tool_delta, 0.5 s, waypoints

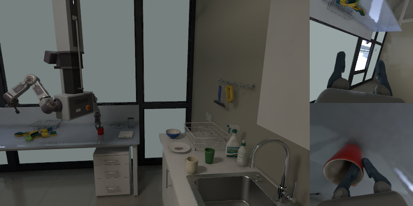R -724 798 2241, 0 100 0, -67 0 -75, 3. L -1268 350 1615, -61 34 72, -76 0 -64, 72. Base. Camera 1628, 0 20 98, 100 0 0

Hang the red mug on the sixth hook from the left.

R500499466500500500497 B500500500
